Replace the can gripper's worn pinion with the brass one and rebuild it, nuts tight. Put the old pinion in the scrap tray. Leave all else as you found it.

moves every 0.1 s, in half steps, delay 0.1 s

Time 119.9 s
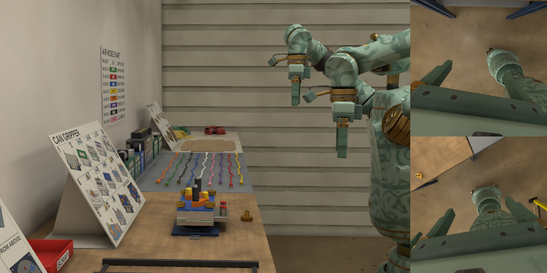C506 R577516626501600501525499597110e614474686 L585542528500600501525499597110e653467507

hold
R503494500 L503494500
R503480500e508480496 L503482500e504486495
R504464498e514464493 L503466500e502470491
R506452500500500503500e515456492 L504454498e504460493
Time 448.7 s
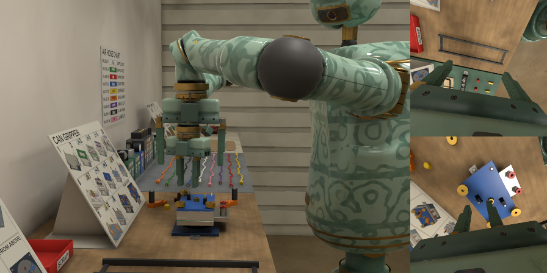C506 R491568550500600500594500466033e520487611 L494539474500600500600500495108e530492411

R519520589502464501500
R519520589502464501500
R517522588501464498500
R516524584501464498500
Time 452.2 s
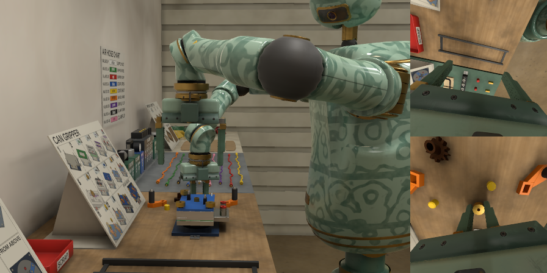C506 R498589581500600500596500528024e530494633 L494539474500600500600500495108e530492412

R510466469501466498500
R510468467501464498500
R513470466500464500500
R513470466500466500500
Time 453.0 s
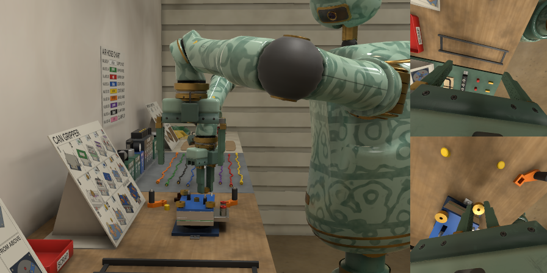C506 R502575567500600500568500573024e527484625 L494539473500600500600500495108e530492412

R513470466500466500500
R513470466500466500500
R513472466500466500500
R511474468500466500500
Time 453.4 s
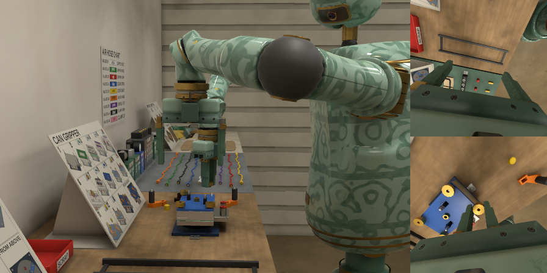C506 R505569560500600500546500589024e525480620 L494538474500600500600500495108e530492412

R509494476500466500500
R506516487500468500500
R502526494500480500500
R501526498500490500500
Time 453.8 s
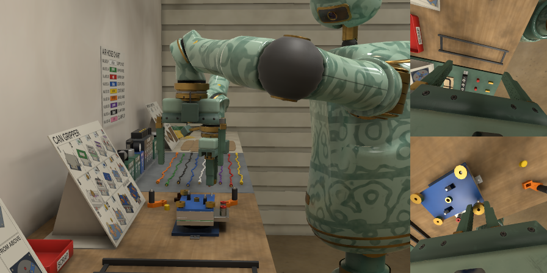C506 R506569555500600500523500597024e524480617 L494539473500600500600500495108e530492412

R500516500
hold
hold
hold
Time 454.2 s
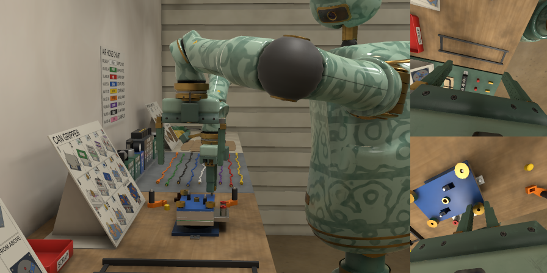C506 R506572555500600500521500598024e523482616 L494539473500600500600500495108e530492412

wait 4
R502502501
R502504501
R502506501
R500508500
R501508498
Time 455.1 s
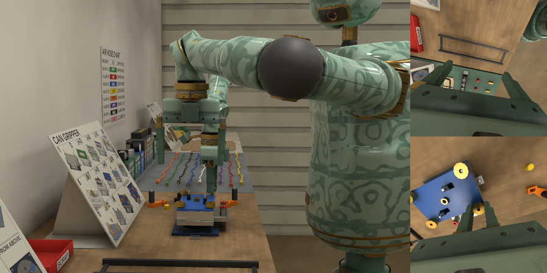C506 R506573556500600500521500598024e523483616 L494538473500600500600500495108e530492412

hold
R503502500
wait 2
R503502500500542500500
R502500501498586499500e500508506
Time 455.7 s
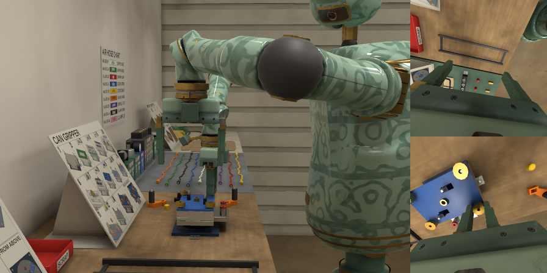C506 R506574555500600500525500597024e523484616 L494539474500600500600500495108e530492412

R503500500498602499500
R501500498498602499500
R501500498498602499500
R501500498500602500500
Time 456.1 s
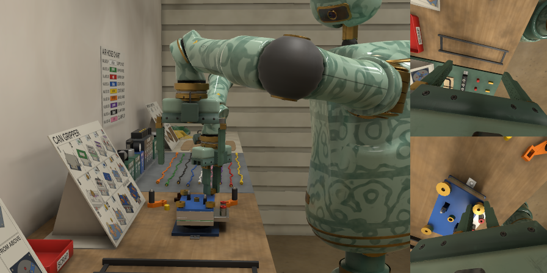C506 R506574555500600500585500553024e523486618 L494539474500600500600500495108e530492412

R501500498499604502500
R501500498497604500500
R501500498497602500500
R501500498497602500500
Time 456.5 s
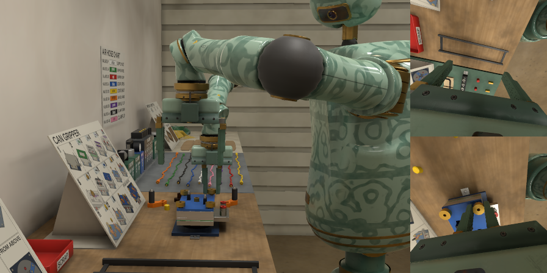C506 R506574555500600500597500477024e523490620 L494538474500600500600500495108e530492412

R501500498497602500500
R501500498500602500500
R501500498498602499500
R500500497497602500500
